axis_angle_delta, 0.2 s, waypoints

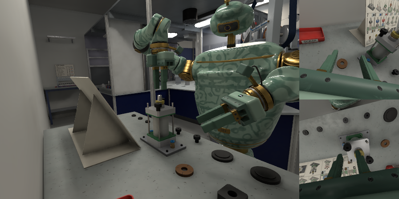R 470 -107 1065, 2 0 -100, 12 99 0, 32. L 532 111 985, 60 -67 -44, -74 -67 0, 57. Base. Camera 893 317 1125, -64 -74 -18, -75 66 -5

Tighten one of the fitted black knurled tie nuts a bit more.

right position: -0.5 -0.3 -0.1; rotation: -0.01 0.02 1.00 21.4
left position: 0.0 -0.1 -0.1
base: 0.0 0.0 0.0
